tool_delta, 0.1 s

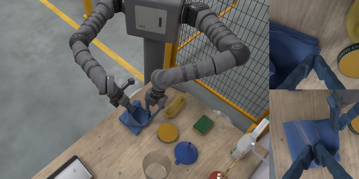R -63 985 572, 36 93 7, 69 -22 -69, 3. L 33 1034 551, -20 94 -26, 82 2 -57, 0. Camera 1086, -4 82 57, 100 5 0

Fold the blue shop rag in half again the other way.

R501494497500500500497 L500489489496498499500
